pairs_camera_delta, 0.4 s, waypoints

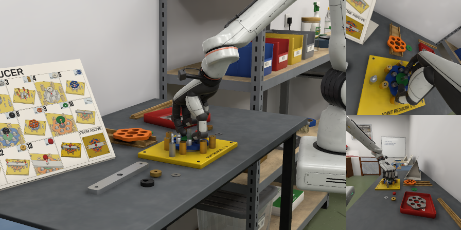R 48 69 1660, 3 98 18, -51 -14 85, 25, tips 23 33 155, 24 96 157, 9 63 92, -14 60 82, -31 58 74. Base. Camera 501, 0 -97 -24

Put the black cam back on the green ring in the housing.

position x=+0 y=+0 z=+0 grip=+5 thumb thumb_x=-1 thumb_y=-2 thumb_z=+1 index index_x=-1 index_y=+6 index_z=+1 middle middle_x=+0 middle_y=-1 middle_z=+8 ring ring_x=+0 ring_y=+0 ring_z=+5 little little_x=+0 little_y=+0 little_z=+4 | base forward=+0 left=+0 turn_left=+0.0
